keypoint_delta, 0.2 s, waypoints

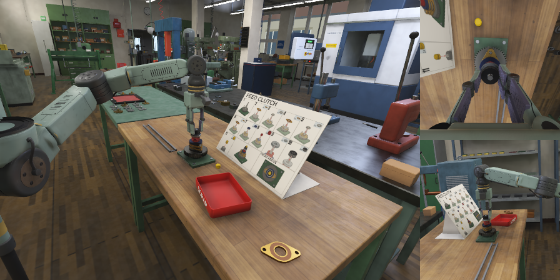R -46 305 831, 1 100 0, -82 0 -57, 34. Base. Camera 1304, 1 39 92, 100 -4 0

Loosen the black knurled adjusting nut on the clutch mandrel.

R500499500473500510523500491 B500500500
